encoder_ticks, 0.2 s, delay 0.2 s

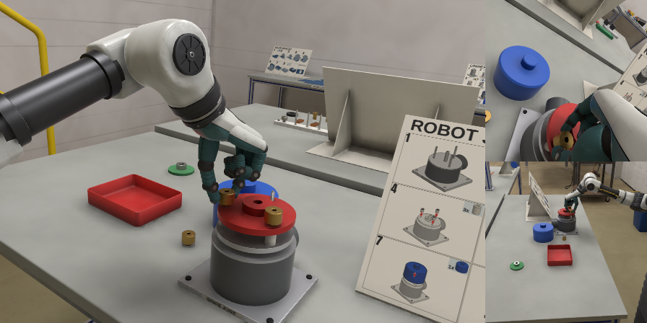R joints 24 62 89 53 -74 13, 496 -581 153, 0 0 -100, 97 -25 0, 9, tips 16 29 124, 15 62 124, 7 43 68, -9 40 60, -20 40 54. Torso joints 335. Base. Camera 79 -900 387, 77 54 -33, 60 -80 8
2316,2751,3060,2651,1204,2195,9,16,29,124,15,62,124,7,43,68,-9,40,60,-20,40,54,335,0,0,2048

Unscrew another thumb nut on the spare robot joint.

2416,2742,2934,2836,1150,1808,0,16,41,121,17,51,121,7,43,64,-10,41,57,-21,40,52,335,0,0,2048
